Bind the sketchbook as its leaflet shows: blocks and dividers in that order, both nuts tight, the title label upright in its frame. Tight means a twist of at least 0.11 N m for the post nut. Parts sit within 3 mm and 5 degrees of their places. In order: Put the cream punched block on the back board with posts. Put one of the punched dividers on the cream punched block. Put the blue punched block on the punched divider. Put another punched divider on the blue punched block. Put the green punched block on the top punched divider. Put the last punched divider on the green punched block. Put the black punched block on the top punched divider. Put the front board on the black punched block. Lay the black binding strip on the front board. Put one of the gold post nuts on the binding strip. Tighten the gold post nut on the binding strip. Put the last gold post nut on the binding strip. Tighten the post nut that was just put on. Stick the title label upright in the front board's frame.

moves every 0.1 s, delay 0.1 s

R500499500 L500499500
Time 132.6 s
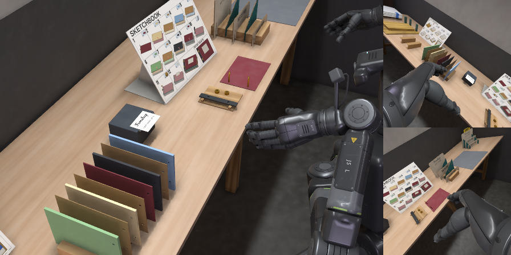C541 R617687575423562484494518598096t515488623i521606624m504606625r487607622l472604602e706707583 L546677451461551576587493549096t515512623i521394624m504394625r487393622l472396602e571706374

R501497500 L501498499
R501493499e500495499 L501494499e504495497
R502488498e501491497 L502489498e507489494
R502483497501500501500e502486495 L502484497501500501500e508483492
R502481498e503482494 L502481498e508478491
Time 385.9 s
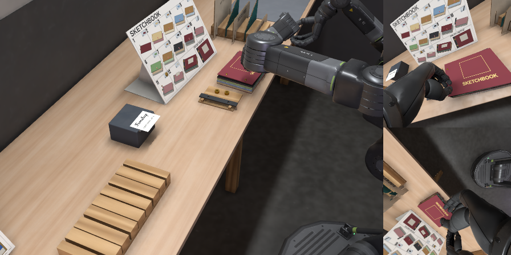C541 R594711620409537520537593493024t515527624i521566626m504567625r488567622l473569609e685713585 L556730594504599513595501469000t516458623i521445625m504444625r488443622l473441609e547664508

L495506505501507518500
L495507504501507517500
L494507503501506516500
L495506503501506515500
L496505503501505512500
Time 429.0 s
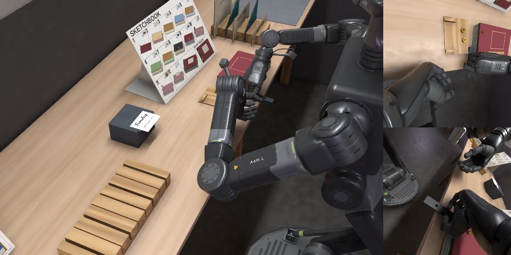C541 R558758580494600503458500409009t517530607i518563608m506545563r490542557l478541551e644703606 L553735543583538542551418474019t515470625i521436626m504437626r488436622l473434609e517722442

R499471497
R497470501
R494472505
R488481511499501499500
R482491517
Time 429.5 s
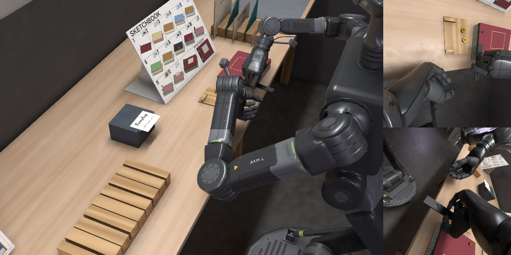C541 R556743580493600503457500410009t517530607i518563608m506545563r489543556l478542551e643699608 L553735543583538542551418474019t515470625i521436626m504437626r488436622l473434609e517722442

R478498520499501499500
R478499521500502499500
R478500521500502498500
R479500520
R484502515500501499500
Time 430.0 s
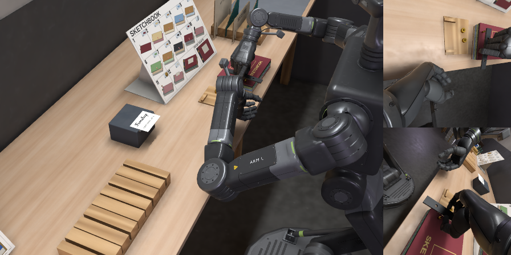C541 R547742590495600502455500411009t517530607i518563608m506545563r489543556l478542551e631703607 L552735543583538542551418474019t515470625i521436626m504437626r488436622l473434609e517722442

R490503510
R495502504
R498500501
hold
hold
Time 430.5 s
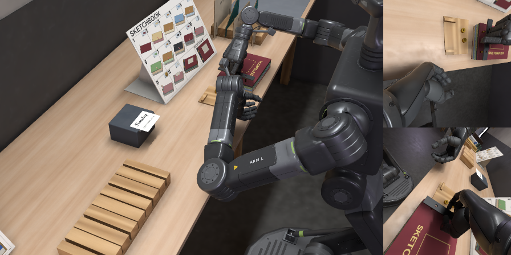C541 R541743596497600501454500411009t517530607i518563608m506545563r489543556l478542551e624705606 L552735543583538542551418474019t515470625i521436626m504437626r488436622l473434609e517722442

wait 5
R501500499500499500500
R501502499499498499500
R500503499499498498500
R500502499499498499500
R501501499
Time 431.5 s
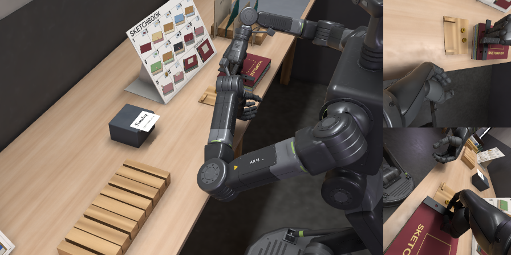C541 R541744596498600500456500410009t517530607i518563608m506545563r489543556l478542551e623705606 L552735543583538542551418474019t515470625i521436626m504437626r488436622l473434609e517722442

R501500499
Ri502492495
hold
hold
hold
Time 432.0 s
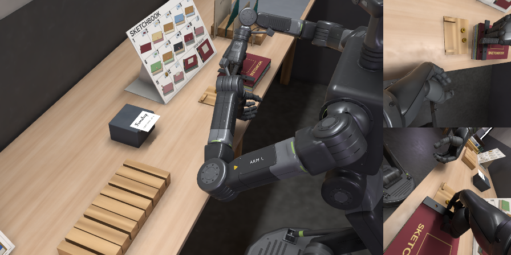C541 R541745596499600500457499410009t517530607i518563607m506545563r489543556l478542551e623706606 L552735543583538542551418474019t515470625i521436626m504437626r488436622l473434609e517722442

hold
R501499499
R501500499
R501501499
R500502499
R500502498
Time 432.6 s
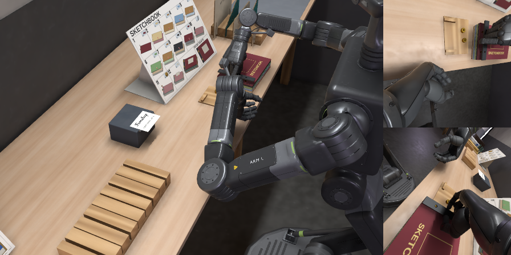C541 R541746596499600500457499410009t517530607i519563607m506545563r489543556l478542551e623706606 L552735543583538542551418474019t515470625i521436626m504437626r488436622l473434609e517722442

hold
hold
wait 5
R500499498500501499500
R500498498
R500497498500501500500
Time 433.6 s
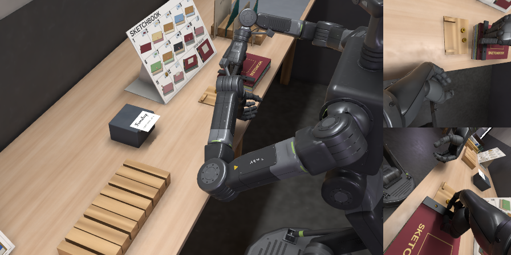C541 R541746596499600500456499410009t518530607i519563607m506545563r489543556l478542551e623706606 L552735543583538542551418474019t515470625i521436626m504437626r488436622l473434609e517722442

hold
hold
hold
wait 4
R501499499t500507496i501492497
R501500499500501500500
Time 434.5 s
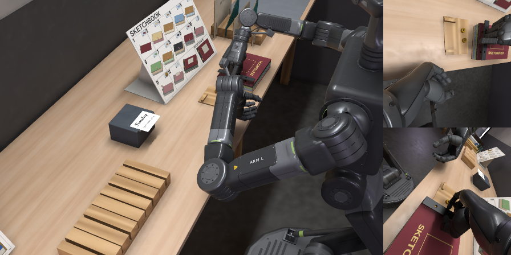C541 R541745596499600500456499410009t518530607i519563607m506545563r489543556l478542551e623706606 L552735543583538542551418474019t515470625i521436626m504437626r488436622l473434609e517722442

R500501499
R500501499500501500500
hold
hold
hold
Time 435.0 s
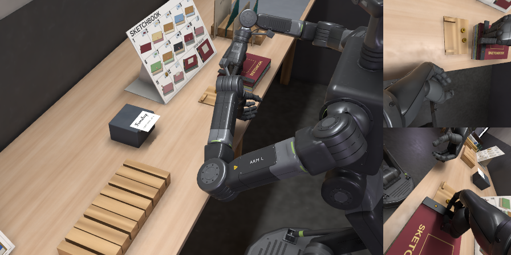C541 R541746596499600499454499411009t518530606i518563607m506545563r489543556l478542551e624706606 L552735543583538542551418474019t515470625i521436626m504437626r488436622l473434609e517722442

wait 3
R501499499500501500500
hold
R501500499500501500500
R500500499500501500500
hold
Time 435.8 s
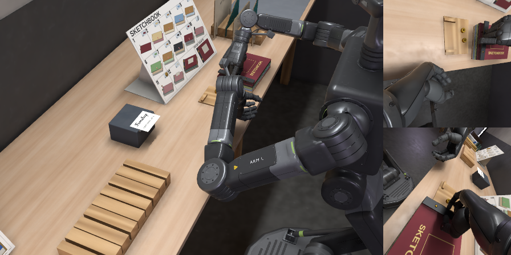C541 R541747596499600499453499412009t518530606i518563607m506545563r489543556l478542551e624706606 L552735543583538542551418474019t515470625i521436626m504437626r488436622l473434609e517722442

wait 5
R501500498
R501501498
R501502499
R501502499
R501503499
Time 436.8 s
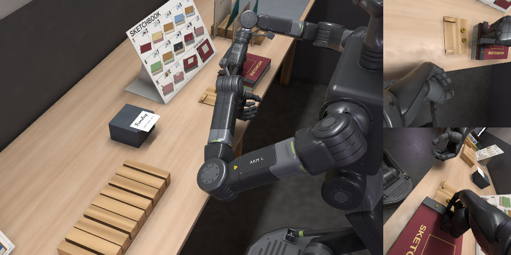C541 R541748596499600499453499412009t518530606i518563607m506545563r489543556l478542551e624706606 L552735543583538542551418474019t515470625i521436626m504437626r488436622l473434609e517722442

R500502499
hold
hold
hold
R501500499
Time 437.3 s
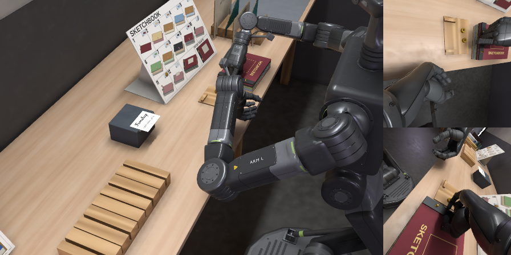C541 R541749596499600499453499412009t517530606i518563607m506545563r489543556l478542551e624707605 L552735543583538542551418474019t515470625i521436626m504437626r488436622l473434609e517722442

Rt500505498i501494497
R501500498t500502499i500498499
Rt500499500i500501500
Rt500498500
R500500499t500497500i500502500
Rt500497501i500503500
